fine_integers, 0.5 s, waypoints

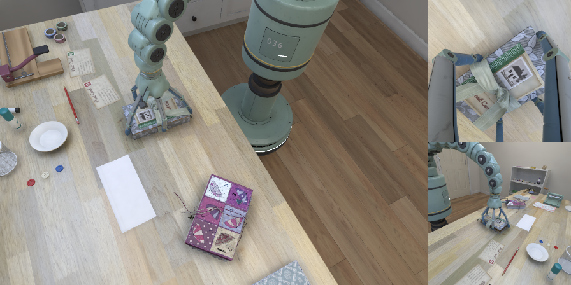R 530 -310 766, 0 -1 -100, -71 -70 0, 110, tips 0 -65 192, 108 -35 186, 35 48 192, -34 47 191, -106 -34 188. Camera 1029 -13 1574, -50 -9 -86, -32 95 8
52955,-31032,76590,28938,-12117,90,10953,0,-6457,19172,10808,-3512,18649,3513,4836,19158,-3442,4737,19148,-10561,-3432,18777

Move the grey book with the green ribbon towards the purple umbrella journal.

52954,-31033,76709,28941,-12115,108,16488,0,-8770,19142,13825,-4472,16536,5156,7109,19150,-5147,7097,19147,-13865,-4513,16554
